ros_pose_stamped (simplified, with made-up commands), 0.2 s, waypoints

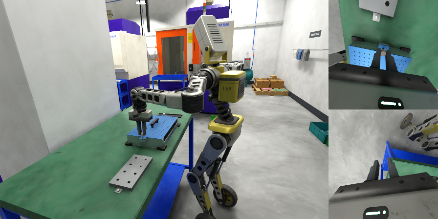R 300 -385 147, 0 0 -100, -68 73 0, 24. L 219 506 92, 0 0 -100, 95 32 0, 15. Base. Camera -376 1051 478, 60 -74 -32, -79 -61 -5
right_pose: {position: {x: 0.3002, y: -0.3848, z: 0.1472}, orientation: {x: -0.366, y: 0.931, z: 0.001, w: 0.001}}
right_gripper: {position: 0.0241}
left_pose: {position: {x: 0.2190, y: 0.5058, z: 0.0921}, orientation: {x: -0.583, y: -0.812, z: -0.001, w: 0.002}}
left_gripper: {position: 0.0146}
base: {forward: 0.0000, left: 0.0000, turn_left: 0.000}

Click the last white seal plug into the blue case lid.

left_pose: {position: {x: 0.2199, y: 0.5062, z: 0.0871}, orientation: {x: -0.583, y: -0.812, z: -0.001, w: 0.002}}
left_gripper: {position: 0.0000}
